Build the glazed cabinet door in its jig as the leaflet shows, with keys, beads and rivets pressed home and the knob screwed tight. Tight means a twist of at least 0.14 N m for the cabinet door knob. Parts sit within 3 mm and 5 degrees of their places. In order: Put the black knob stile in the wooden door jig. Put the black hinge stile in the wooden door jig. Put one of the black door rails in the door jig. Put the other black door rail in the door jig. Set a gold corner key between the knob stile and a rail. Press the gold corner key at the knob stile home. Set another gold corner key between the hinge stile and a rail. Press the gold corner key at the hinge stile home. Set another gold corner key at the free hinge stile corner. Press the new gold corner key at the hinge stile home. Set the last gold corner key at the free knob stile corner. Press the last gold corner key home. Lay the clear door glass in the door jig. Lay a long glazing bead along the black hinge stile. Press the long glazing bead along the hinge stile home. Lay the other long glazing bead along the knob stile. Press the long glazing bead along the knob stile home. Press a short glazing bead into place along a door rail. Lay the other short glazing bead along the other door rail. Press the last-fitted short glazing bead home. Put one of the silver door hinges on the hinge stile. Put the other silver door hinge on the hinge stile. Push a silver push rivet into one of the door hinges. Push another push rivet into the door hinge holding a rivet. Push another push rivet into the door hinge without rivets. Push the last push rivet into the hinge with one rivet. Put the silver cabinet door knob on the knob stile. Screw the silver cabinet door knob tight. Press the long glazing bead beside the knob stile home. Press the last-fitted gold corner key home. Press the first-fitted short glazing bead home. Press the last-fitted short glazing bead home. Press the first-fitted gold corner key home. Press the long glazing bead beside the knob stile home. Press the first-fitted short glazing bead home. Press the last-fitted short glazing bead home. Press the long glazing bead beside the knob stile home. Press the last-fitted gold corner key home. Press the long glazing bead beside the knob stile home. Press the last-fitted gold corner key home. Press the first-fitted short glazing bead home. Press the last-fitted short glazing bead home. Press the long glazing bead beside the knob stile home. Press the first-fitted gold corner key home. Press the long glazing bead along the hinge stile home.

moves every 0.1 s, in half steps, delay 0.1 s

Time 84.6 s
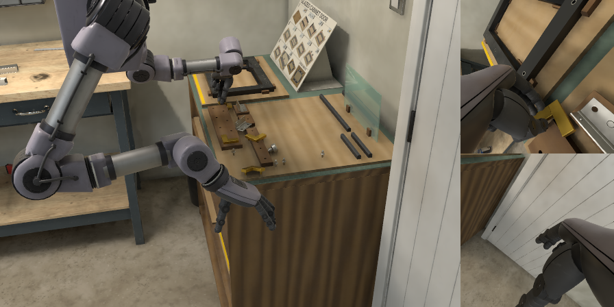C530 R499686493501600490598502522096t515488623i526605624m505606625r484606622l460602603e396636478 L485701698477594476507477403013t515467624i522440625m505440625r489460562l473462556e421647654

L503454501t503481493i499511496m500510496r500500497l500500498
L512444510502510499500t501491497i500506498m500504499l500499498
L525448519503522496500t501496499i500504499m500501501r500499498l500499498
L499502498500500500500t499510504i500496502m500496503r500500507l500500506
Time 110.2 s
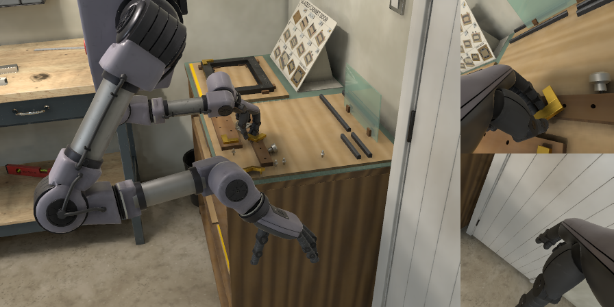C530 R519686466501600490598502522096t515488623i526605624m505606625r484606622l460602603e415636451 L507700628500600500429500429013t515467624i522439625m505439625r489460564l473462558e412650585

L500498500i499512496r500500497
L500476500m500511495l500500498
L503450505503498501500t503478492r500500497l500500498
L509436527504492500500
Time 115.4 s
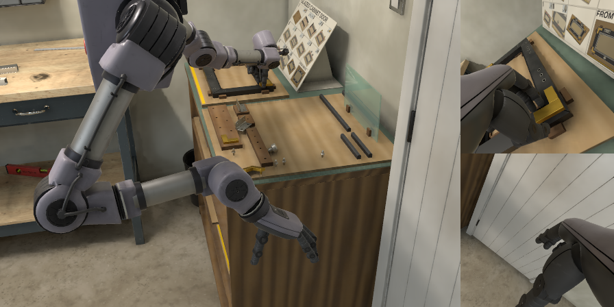C530 R519686466501600490598502522096t515488623i526605624m505606625r484606622l460602603e415636451 L523696725502600502519501402028t515474624i522431626m505432625r488459560l473461554e470632643

Lr500500504l500501504
L500496500l500501504
L500484500
L500476500500506500500r500500501
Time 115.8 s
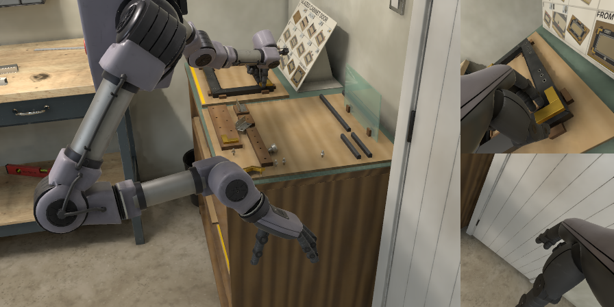C530 R519686466501600490598502522096t515488623i526605624m505606625r484606622l460602603e415636451 L523696725502600502519501402029t515475624i522431626m505431625r489460565l473462558e469632643

L500480500501542502500
L500492500501582502500
L496500500501606502500
L500500504501604502500
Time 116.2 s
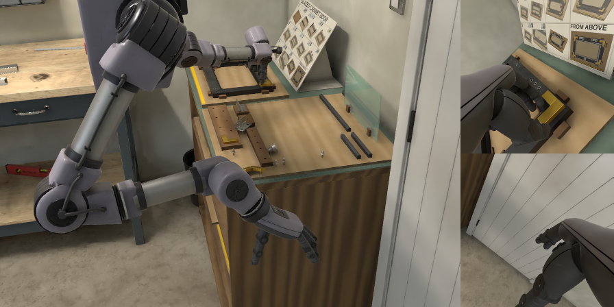C530 R519686466500600490598502522096t515488623i526605624m505606625r484606622l460602603e415636450 L523692725501600502483502402029t515475624i522431626m505431625r489460566l473462559e459633646

L513498518500570500500
L523498529498528501500
L522504522
L511512508498500501500
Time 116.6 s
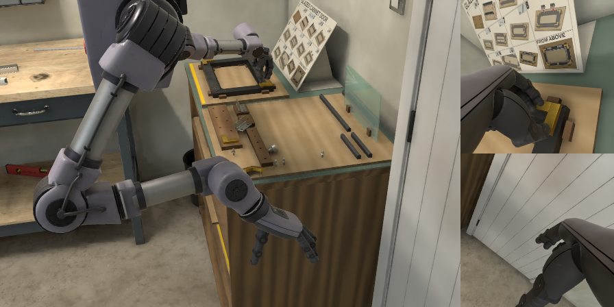C530 R518686466500600490598502522096t515488623i526605624m505606625r484606622l460602603e415636450 L525692728500600501445501416029t515475624i522431626m505431625r489460566l473462559e454629651

L498516501
L497514499
L499514498
L497516499t500499500
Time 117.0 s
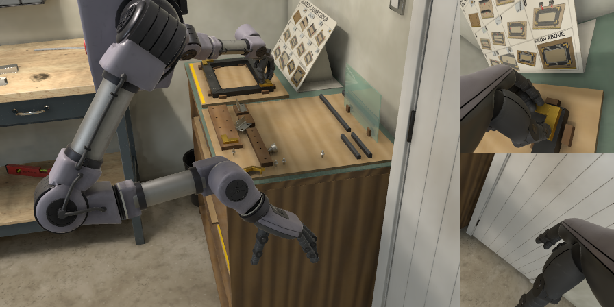C530 R519686466501600490598502522096t515488623i526605624m505606625r484606622l460602603e415636451 L527694729500600500445500416030t515476624i522431626m505431625r489460566l473462559e458629650

L497514499t500498500
L498516496
L498516496i500501500
Lt501491498i500502499m500503499r500500499l500500499
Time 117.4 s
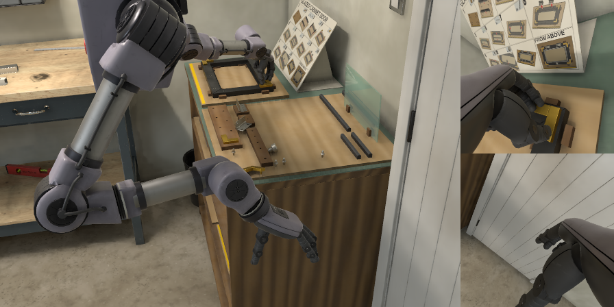C530 R519686466501600490598502522096t515488623i526605624m505606625r484606622l460602603e415636451 L527695730500600500445500416031t515478625i522433625m505431625r489460566l473462559e459629650

Lt501486497i500504499m500505499r500500497l500500497
Lt501483496i500505498m500506498
L496512496t502482496i500505499r500500498
L496490497t502487498i500501500m500501500
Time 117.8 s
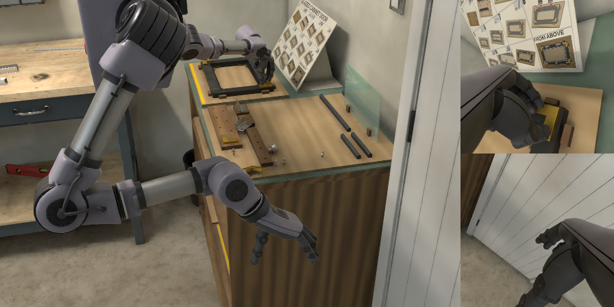C530 R519686466501600490598502522096t515488623i526605624m505606625r484606622l460602603e415636451 L527695729500600499445499416024t514476624i522437624m505437623r489460563l473462557e459629650

L498464496502502499500t501500501i500495502m500495502r500500503l500500503
L498450487503514501500t499507502
L495458471499528503500
L493474459497536504500
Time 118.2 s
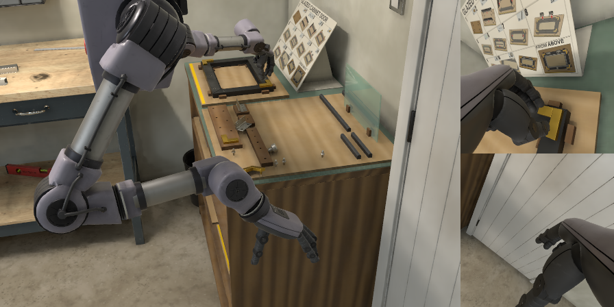C530 R519686466501600490598502522096t515488623i526605624m505606625r484606622l460602603e415636450 L526688727499600501440500420024t515472624i522433625m505433625r489460566l473462559e454628652

L493484454497540504500
L493490454498542505500
L493492454496542506500
L493492454496542504500
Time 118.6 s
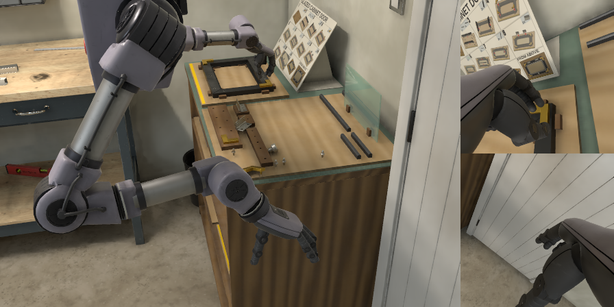C530 R519686466500600490598502522096t515488623i526605624m505606625r484606622l460602603e415636450 L525685718496600501421497439026t515473624i522433625m505432625r489460566l473462560e442625656

L491492455497540504500
L490492454497540504500
L492494453497540504500
L492492453497542504500
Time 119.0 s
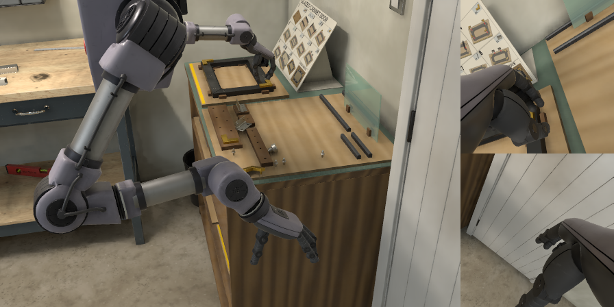C530 R519686466500600490598502522096t515488623i526605624m505606625r484606622l460602603e415636450 L523684709493600501407493464026t515473624i522433625m505432625r489460566l473462560e435620660

L491492451500542504500
L488494450500542504500
L489496447499540503500
L487496448499540503500
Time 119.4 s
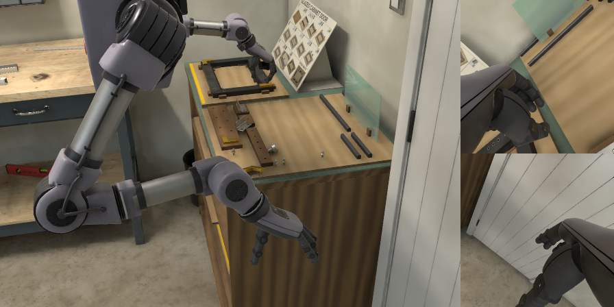C530 R519686466500600490598502522096t515488623i526605624m505606625r484606622l460602603e415636450 L521682699490599504401491493026t515473624i522433625m505432625r489460566l473462560e430614663

L487496448499540503500
L486496445499542503500
L485498443499540503500
L484500441499540503500
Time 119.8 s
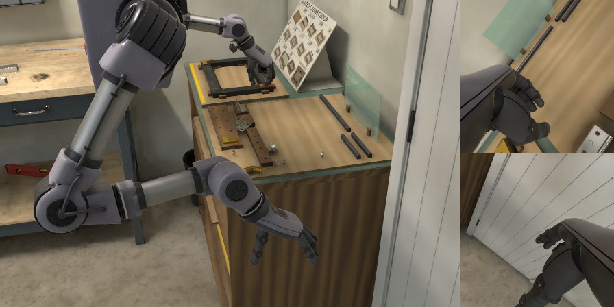C530 R519686466500600490598502522096t515488623i526605624m505606625r484606622l460602603e415636450 L519682689490599507402489517026t515473624i522433625m505432625r489460566l473462560e426608665

L483500439498540501500
L480500438498540501500
L479502437498540501500
L477504431497540499500
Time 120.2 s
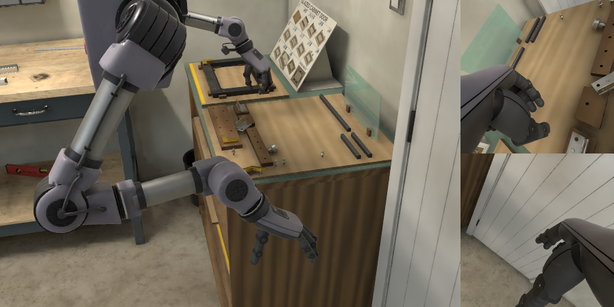C530 R519686466500600490598502522096t515488623i526605624m505606625r484606622l460602603e415636451 L514682676492599510413488547026t515473624i522433625m505432625r489460566l473462560e424603667

L476506429497540499500
L475506428496540500500
L473508424496540500500
L471510420496540500500
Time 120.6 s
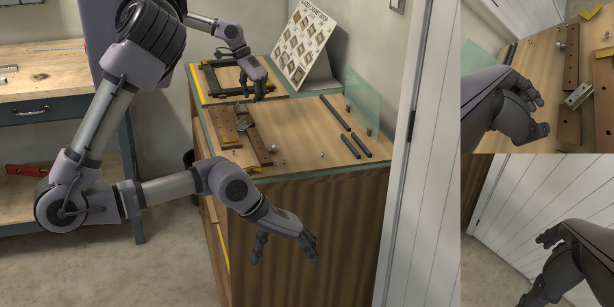C530 R519686466500600490598502522096t515488623i526605624m505606625r484606622l460602603e415636451 L510683661495599510430490570026t515473624i522433625m505432625r489460566l473462560e423600668

L469514420495540498500
L466516414493540499500
L464516411491540500500
L463518409491538500500
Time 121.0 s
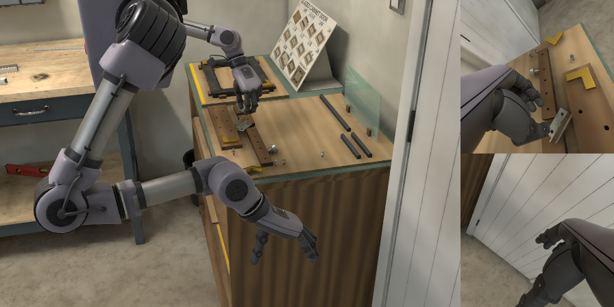C530 R519686466501600490598502522096t515488623i526605624m505606625r484606622l460602603e415636451 L503686644499600508452493587026t515473624i522433625m505432625r489460566l473462560e419606665

L463520409491538500500
L468522418492534502500
L474526430492530502500
L482530455496518502500
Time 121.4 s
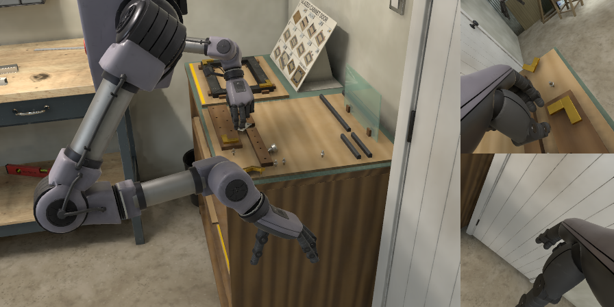C530 R519686466500600490598502522096t515488623i526605624m505606625r484606622l460602603e415636451 L496690626500600502476498597026t515473624i522433625m505432625r489460566l473462560e415621654

L490528480498508501500
L497518495
hold
hold
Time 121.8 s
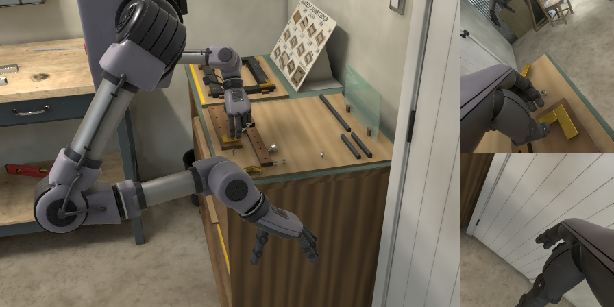C530 R519686466501600490598502522096t515488623i526605624m505606625r484606622l460602603e415636451 L494695622500600500482500598026t515473624i522433625m505432625r489460566l473462560e414631644

hold
L499514503
L500526504t500499500i500502500m500501500
L501528502t500495500i500505500m500504500
L500520500
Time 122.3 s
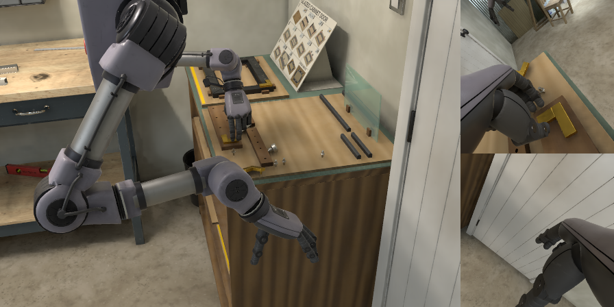C530 R519686466501600490598502522096t515488623i526605624m505606625r484606622l460602603e415636451 L494697622500600500482500598025t515473624i522433625m505433625r489460566l473462560e415633642

Lt500496500i500505500m500504500
Lt500496500i499505500m500504500
Li500501500m500504500
Lt500501500m500505500
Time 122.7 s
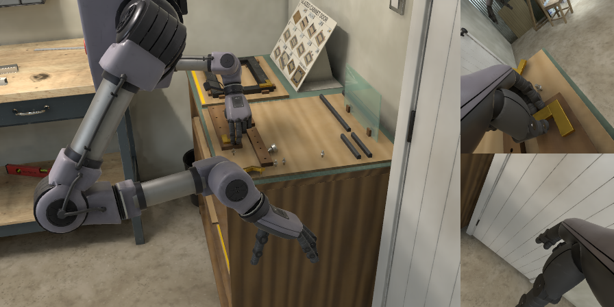C530 R519686466501600490598502522096t515488623i526605624m505606625r484606622l460602603e415636451 L494700622500600500482500598016t515469624i522438626m505438625r489460566l473462560e415634640

Lt501496499i500504499m500501499
Lt501492497i499506498m500502498r500500497l500500497
L500496500t501491498
L500488500m500503499r500500497
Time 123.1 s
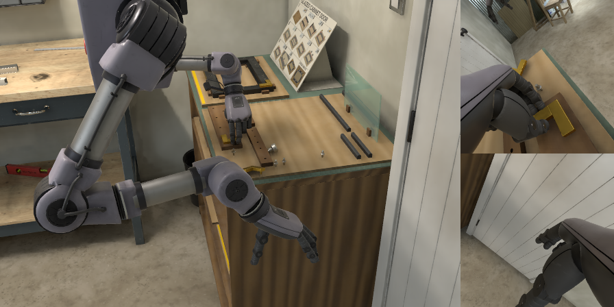C530 R519686466501600490598502522096t515488623i526605624m505606625r484606622l460602603e415636451 L494700622500600500482500598015t515469624i522439626m505439625r489460565l473462559e415635640

L501484502r500500497l500500498
L501484502
L504490500r500500497l500500498
L510496502
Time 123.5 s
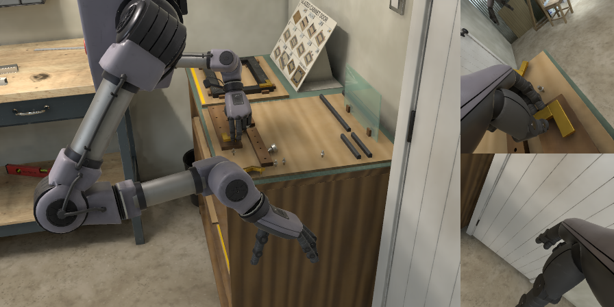C530 R519686466501600490598502522096t515488623i526605624m505606625r484606622l460602603e415636450 L495697622500600500482500598014t515468625i522439625m505439625r489460561l473462556e415633642

L510504502r500499498l500499498
L505508502
L500512500
L497512499r500499498l500499499
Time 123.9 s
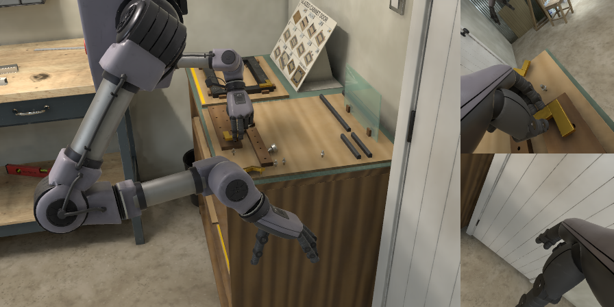C530 R519686466501600490598502522096t515488623i526605624m505606625r484606622l460602603e415636451 L496697622500600500482500598014t515468624i522439625m505439625r488459559l473461553e416634641

hold
L498506501
hold
hold
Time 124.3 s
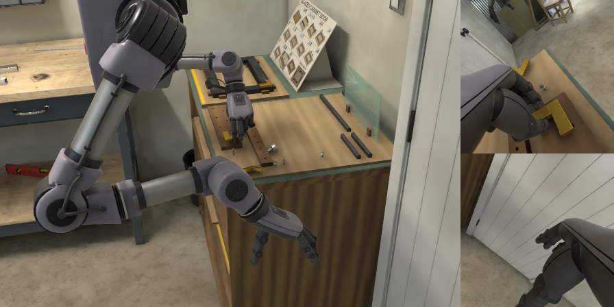C530 R519686466501600490598502522096t515488623i526605624m505606625r484606622l460602603e415636451 L496698622500600500482500598014t515468624i522439625m505439625r488458557l472461552e416635640

L498480501t501490497i500506499m500503499r500500501
L498456501t501483494i499509497m500507497
L501434502t502477491i499513496m500510496
L501432502r500500499l500500499
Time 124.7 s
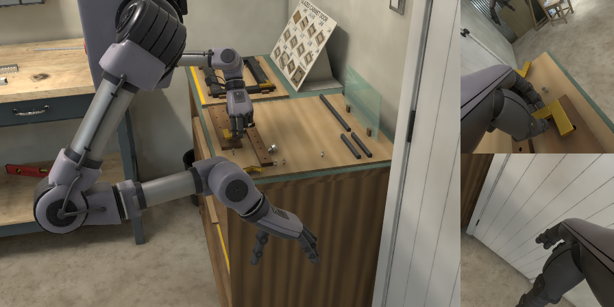C530 R519686466501600490598502522096t515488623i526605624m505606625r484606622l460602603e415636450 L496694622500600500482500598014t515468624i522439626m505439625r488458557l472461552e416631644

L500446500l500499499
L499462498r500499498l500499499
L501480497
hold
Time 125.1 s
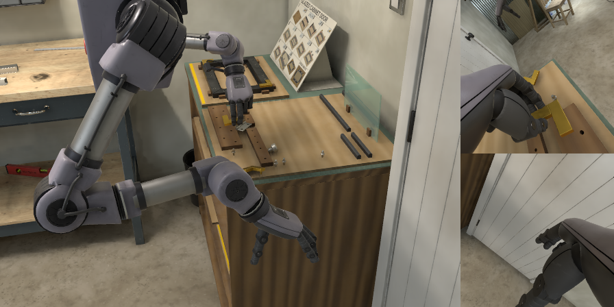C530 R519686466500600490598502522096t515488623i526605624m505606625r484606622l460602603e415636450 L496683622500600501482499598013t514467624i522439626m505439625r488458556l472460551e416619655

hold
hold
hold
B500501500
B504504502
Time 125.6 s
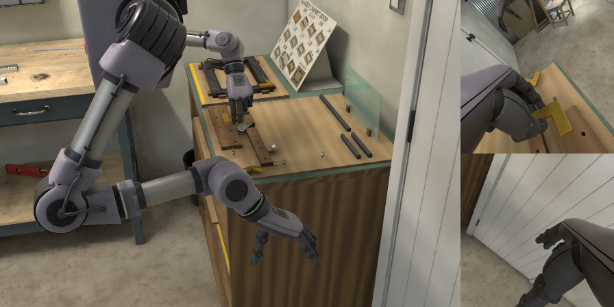C530 R519686466501600490598502522096t515488623i526605624m505606625r484606622l460602603e415636451 L496682622500600500482500598013t514467624i522439626m505439625r488457556l472460551e416618656

B512510505
B521518508
B529525511
B536531514
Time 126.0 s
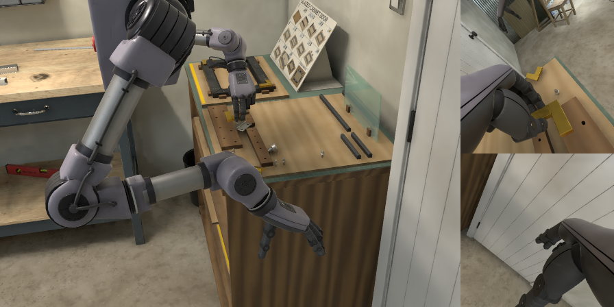C530 R524686472501600490597502523096t515488623i526605624m505606625r484606622l460602603e420636454 L499682629500600500480500598013t514467624i522439626m505439625r488457556l472460551e418618660

B543536517
B547541519
B550544521
Lt504479492i499513495m500511495 B552545521
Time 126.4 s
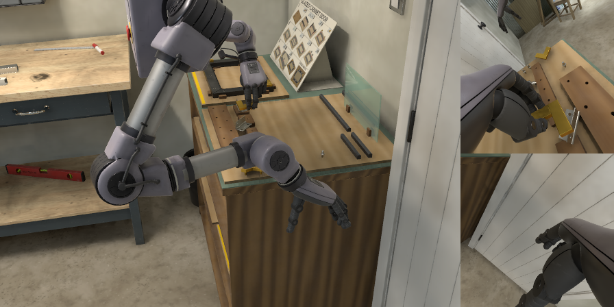C530 R542686495501600490596501528096t515488623i526605624m505606625r484606622l460602603e437636471 L510682650500600500476500597013t514467624i522439626m505439625r488457556l472460551e426618676

B554547522
B552545521
B550543520
B546540518
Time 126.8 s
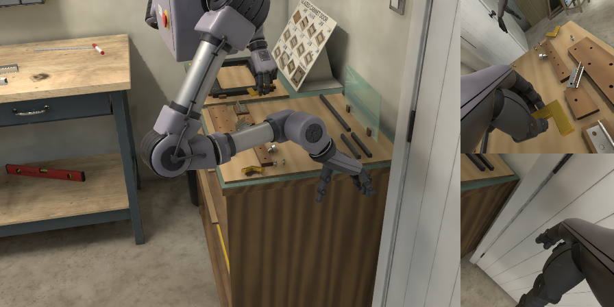C530 R562686524502600490594502534096t515488623i526605624m505606625r484606622l460602603e459636493 L520682677500600500470500595013t515467624i522440626m505440625r488457556l472460551e435618698

B541535516
B535530514
B528524512
B519517508
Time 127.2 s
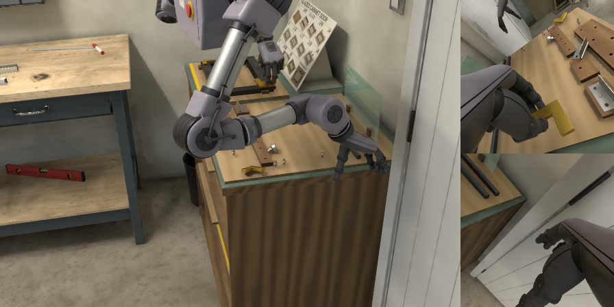C530 R576686546502600490592502538096t515488623i526605624m505606625r484606622l460602603e475636512 L527682697500600500465500594013t515467624i522440626m505440625r488457556l472460551e442618715

B510507504
hold
hold
hold
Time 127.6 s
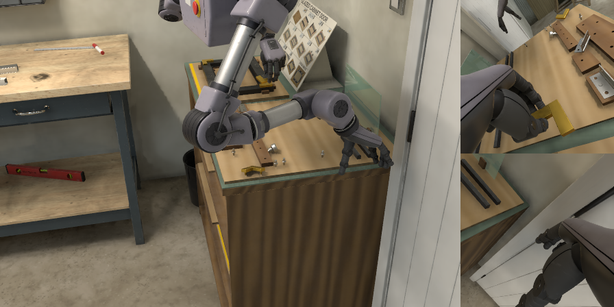C530 R579686551502599490592502539096t515488623i526605624m505606625r484606622l460602603e480636518 L529682701500600500464500593013t515467624i522440626m505440625r488457556l472460551e444618720

hold
hold
hold
hold
